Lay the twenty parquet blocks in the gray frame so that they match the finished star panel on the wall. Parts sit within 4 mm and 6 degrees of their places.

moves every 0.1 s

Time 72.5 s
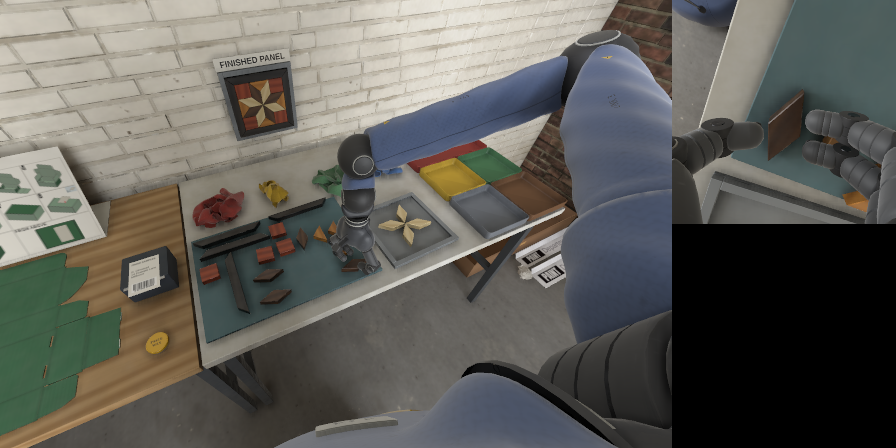C548 R511672368500600500427500569034t500471658i515527660m485528661e609546381

hold
hold
hold
R500504500
R500509500500499500500
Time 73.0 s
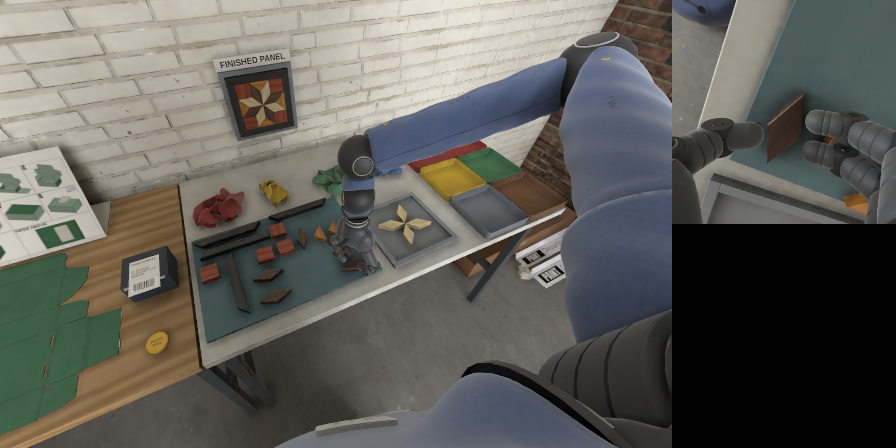C548 R511674368500600500427500569034t500471658i515527660m485528661e609547381

R499511500
R498508500
R499505498
hold
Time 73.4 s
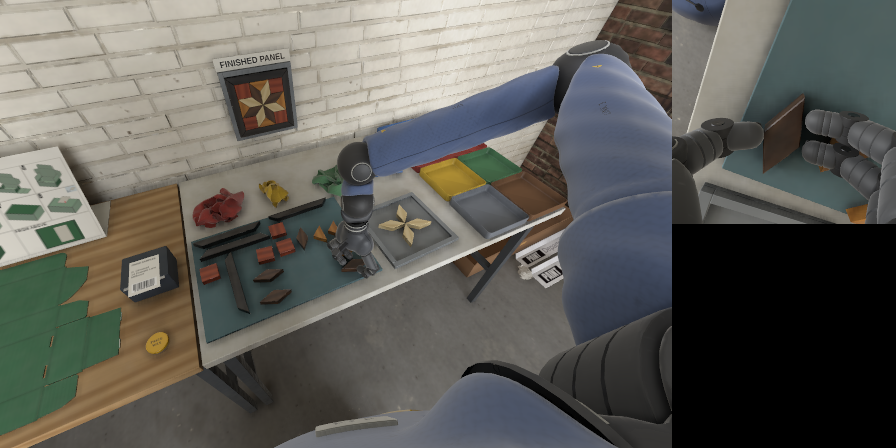C548 R511678368500600500427500568034t500471658i515527660m485528661e608549381

hold
hold
Rt500505500i500495500m500494499
R499499499
